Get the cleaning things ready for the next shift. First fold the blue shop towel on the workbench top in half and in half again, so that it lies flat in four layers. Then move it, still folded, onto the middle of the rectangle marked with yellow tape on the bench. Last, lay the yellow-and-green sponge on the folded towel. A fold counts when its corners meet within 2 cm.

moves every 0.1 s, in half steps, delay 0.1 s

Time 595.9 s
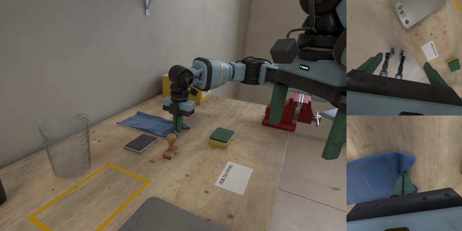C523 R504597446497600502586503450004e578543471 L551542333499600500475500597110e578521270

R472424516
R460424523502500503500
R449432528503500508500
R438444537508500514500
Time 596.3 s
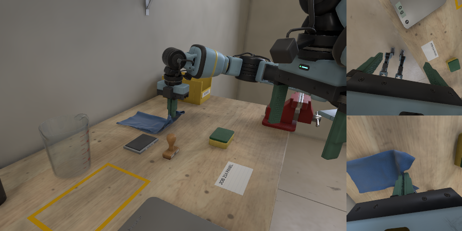C523 R498582449497600501586503450004e573540467 L551542333499600500475500597110e578521270

R430460543513500520500
R422484546515500526500
R419508546516500531500
R424532545516500531500
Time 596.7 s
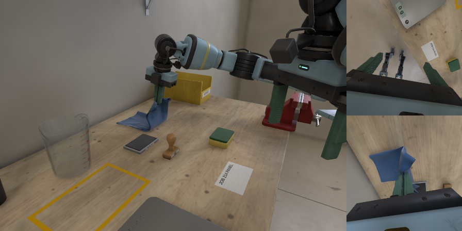C523 R483573458484598508585518450004e566536460 L551542333499600500475500597110e578521270

R433546540516500528500
R441554534515500526500
R449554528512498523500
R460548523509498518500
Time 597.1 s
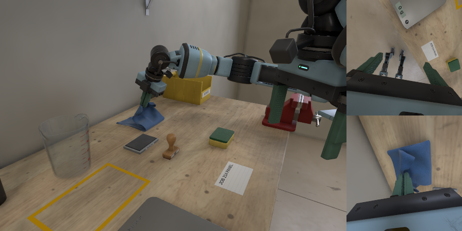C523 R469580466467593518580537453004e564540458 L551542334499600500475500597110e578521270

R472536516507500512500
R486522508503500508500
hold
R501502502501500502500
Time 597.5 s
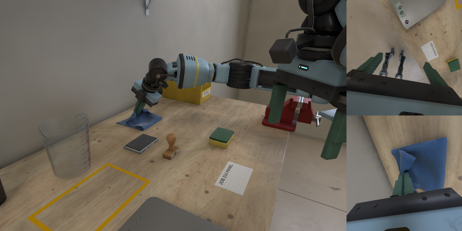C523 R462590470456587523575549456004e563544457 L551542334499600500475500597110e578521270

R500500500
hold
hold
hold
R495508504
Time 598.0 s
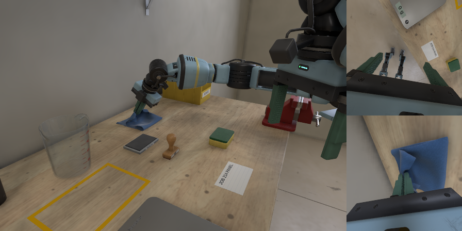C523 R462590471456587523575550456004e563544457 L551542333499600500475500597110e578521270

R488518507
R485522506
R489520506
R495512504
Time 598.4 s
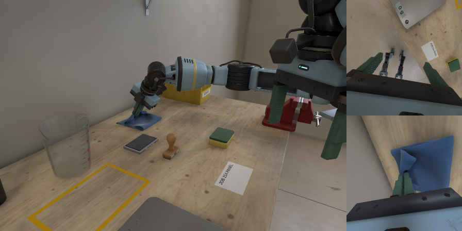C523 R460593472456587523575550456004e561545454 L551542334499600500475500597110e578521270

hold
hold
hold
R491500504
